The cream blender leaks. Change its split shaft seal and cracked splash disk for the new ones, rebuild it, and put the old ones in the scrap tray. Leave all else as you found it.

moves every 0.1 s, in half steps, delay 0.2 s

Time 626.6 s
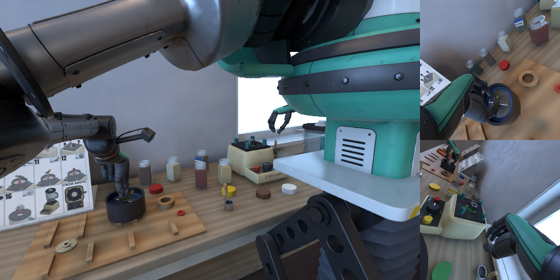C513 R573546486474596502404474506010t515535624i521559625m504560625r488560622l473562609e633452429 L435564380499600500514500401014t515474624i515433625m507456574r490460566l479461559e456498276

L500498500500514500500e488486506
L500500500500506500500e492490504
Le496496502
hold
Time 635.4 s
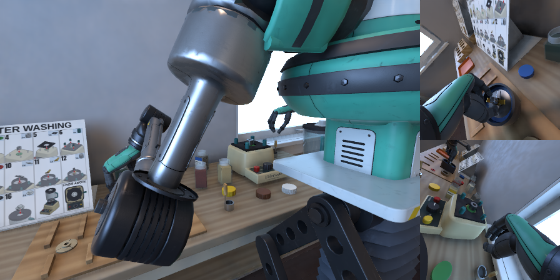C513 R573546486474596502404474506010t515535624i521559625m504560625r488560622l473562609e633453429 L435565380500600500597500524013t515473624i515433625m506457571r490460565l478460558e476535304

L499500497500530500500m500500502
L500500500500540500500m500500502
L498498499500544500500l501501501
L500498500500546500500e482470451
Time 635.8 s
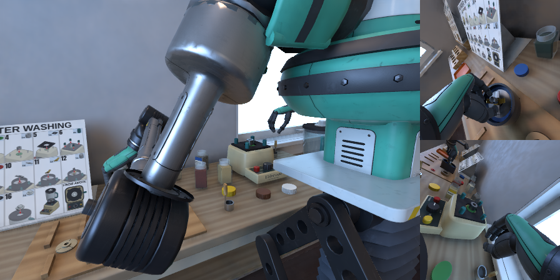C513 R573546486474596502404474506010t515535624i521559625m504560625r488560622l473562609e633453429 L435565380500600499600500505013t515473624i515433625m506457573r490460566l478460559e475533298

L500498500500546500500e481466450
L502500501500546500500
L502500501501546498500
L500500500501546498500
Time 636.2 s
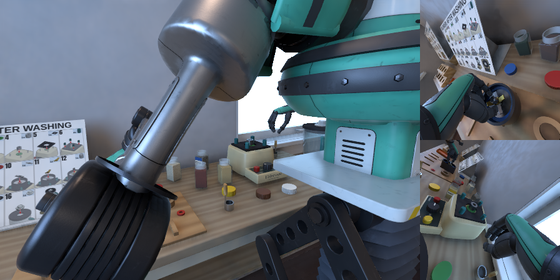C513 R573546486474596502404474506010t515535624i521559625m504560625r488560622l473562609e633452429 L435565380499600499596500473013t515473624i515433625m506457574r490460566l479461560e471526289

L500500500500546500500
L500500500502546501500
L500498500503546499500
L501498498501546498500
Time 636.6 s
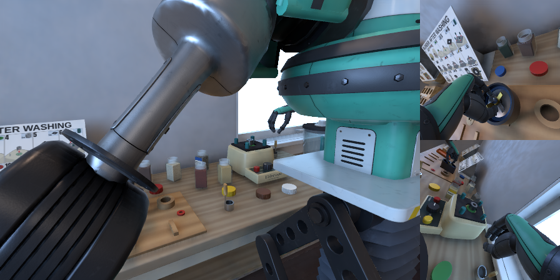C513 R573546486474596502404474506010t515535624i521559625m504560625r488560622l473562609e633453429 L435565380499600499582500443013t515473624i515433625m506457574r490460566l479461560e469520282

L500498500500546500500
L500500500500546500500
L500500500500546500500
L500500500500546500500
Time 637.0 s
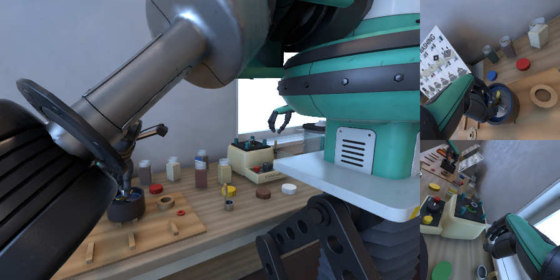C513 R573546486474596502404474506010t515535624i521559625m504560625r488560622l473562609e633452429 L435565380499600500560500420013t515473624i515433625m506457574r490460566l479461560e465512277

L500500500500546500500
L498500499501546498500
L500500500501546498500
L500498500500546500500
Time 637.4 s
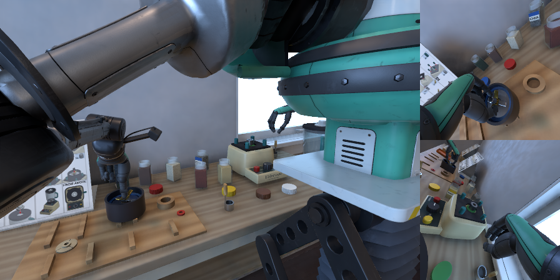C513 R573546486474596502404474506010t515535624i521559625m504560625r488560622l473562609e633452429 L435565380499600500531500405013t515473624i515433625m506457574r490460566l479461560e459503275

L500498500498546499500
L499500502498546499500
L499500502500548500500
L500500500500548500500
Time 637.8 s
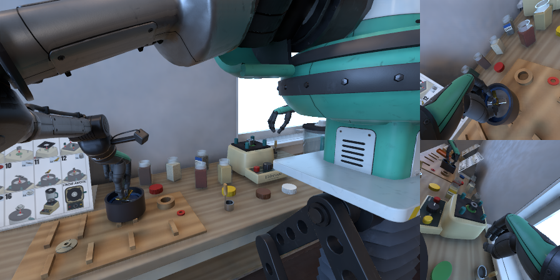C513 R573546486474596502404474506010t515535624i521559625m504560625r488560622l473562609e633452429 L435565380499600499499499400013t515473624i515433625m506457574r490460566l479461560e453495278

L500498500500546500500
L500498500500546500500t500501500e478486529
L500500500500544500500e477484530
L500500500498538499500
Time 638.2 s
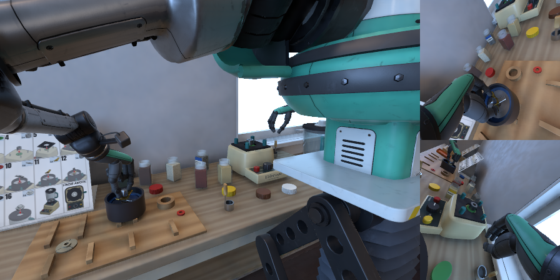C513 R573546486474596502404474506010t515535624i521559625m504560625r488560622l473562609e633452429 L435565380499600500463499407014t515474624i515433625m506457574r490460566l479461560e449493283

L500500500498526499500
L500500500500516500500
hold
hold
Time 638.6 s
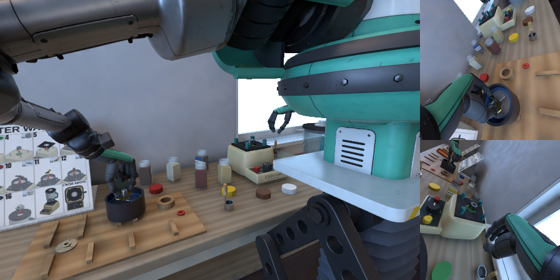C513 R573546486474596502404474506010t515535624i521559625m504560625r488560622l473562609e633452429 L435565380499600499448499414014t515474624i515433625m506457574r490460566l479461560e446491287

hold
Lt500496500i500505500
L499500502
Li500505500
Lt500497500i501506500
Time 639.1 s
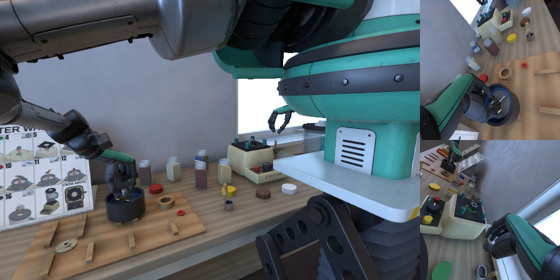C513 R573546486474596502404474506010t515535624i521559625m504560625r488560622l473562609e633452429 L435565380499600499448499415011t515472624i515435626m506457574r490460566l479461560e446491287

Lt500497500i501505500
Lt500497500i501506500
Lt500501500i500503499
Lt500495498i501507497l500500499
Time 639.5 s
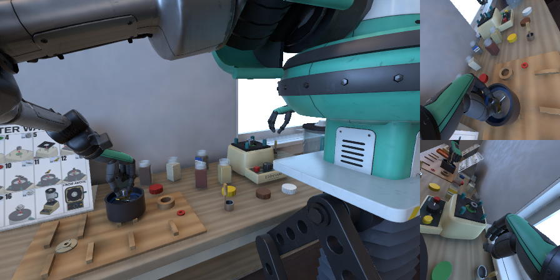C513 R573546486474596502404474506010t515535624i521559625m504560625r488560622l473562609e633453429 L435565381499600499448499415005t515469624i516440626m506457574r490460566l479461560e446491287

L498502499t501489497i502512496m500500497r500500497l500500498
Lt501485496i502514495l501500497
Lm500500497r500500497
L500502500m500500497r500500497l501500497
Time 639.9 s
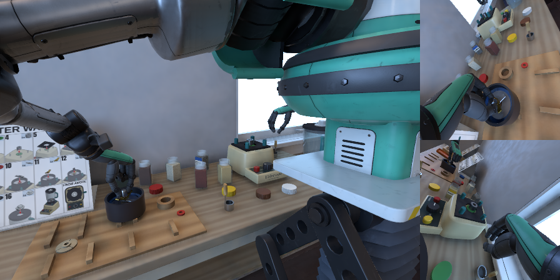C513 R573546486474596502404474506010t515535624i521559625m504560625r488560622l473562609e633453429 L435565381499600499448499415004t516468624i516443625m506457571r490460563l479461558e446491287

Lm500500497
L500502500m500500497r500500497l500500498
Lm500500497r499500497l500500498
hold
Lm500500497r500499498l500499498
hold
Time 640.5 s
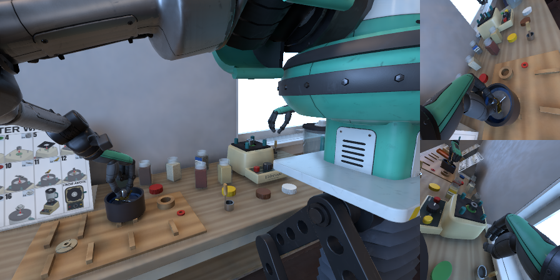C513 R573546486474596502404474506010t515535624i521559625m504560625r488560622l473562609e633453429 L435565381499600500448499415003t515468624i516443625m506456566r490460559l479461553e446491287

L501502498500498500500
L501502498500492500500m500499498r499499499l500499499
L500502500500484500500
L500502500500474500500
L499502497500466500500r500498499l500499499
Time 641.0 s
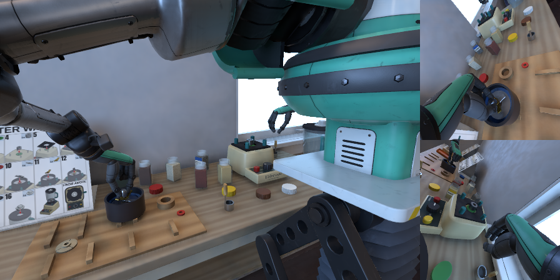C513 R573546486474596502404474506010t515535624i521559625m504560625r488560622l473562609e633453429 L435565380499600500451499413004t515468624i516443625m507455563r490459557l479460552e447491286

L499502497500462500500
L499502497500462500500
L500502500500462500500t503486496
L501502498500460500500
